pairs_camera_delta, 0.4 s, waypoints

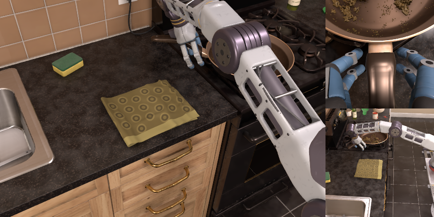R 120 -186 1221, 39 68 62, -6 70 -72, 63, tips 18 -40 147, 18 40 147, -18 40 147, -18 -40 146. Base. Camera 772, 2 -72 -69

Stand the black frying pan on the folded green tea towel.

position x=+0 y=+1 z=+1 rotation rx=-0.1 ry=+0.1 rz=-0.1 grip=-10 thumb thumb_x=+0 thumb_y=+5 thumb_z=+0 index index_x=+0 index_y=-5 index_z=+0 middle middle_x=+0 middle_y=-5 middle_z=+0 ring ring_x=+0 ring_y=+5 ring_z=+0 | base forward=+0 left=+0 turn_left=+0.0
